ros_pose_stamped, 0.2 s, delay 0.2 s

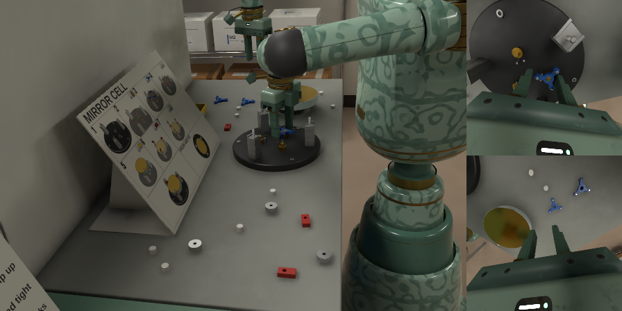R 385 -334 156, 0 0 -100, 72 -70 0, 32. L 347 -33 47, 0 0 -100, -73 -69 0, 46. Base. Camera 492 1087 587, -1 -88 -48, -100 5 -8
right_pose: {position: {x: 0.3852, y: -0.3343, z: 0.1562}, orientation: {x: -0.921, y: -0.389, z: 0.001, w: 0.001}}
right_gripper: {position: 0.0318}
left_pose: {position: {x: 0.3469, y: -0.0329, z: 0.0474}, orientation: {x: -0.918, y: 0.396, z: 0.000, w: 0.000}}
left_gripper: {position: 0.0463}
base: {forward: 0.0000, left: 0.0000, turn_left: 0.000}

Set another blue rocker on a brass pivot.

right_pose: {position: {x: 0.3954, y: -0.3404, z: 0.1400}, orientation: {x: -0.874, y: -0.485, z: 0.002, w: 0.002}}
right_gripper: {position: 0.0509}
left_pose: {position: {x: 0.3516, y: 0.0037, z: 0.0795}, orientation: {x: -0.918, y: 0.396, z: -0.001, w: 0.000}}
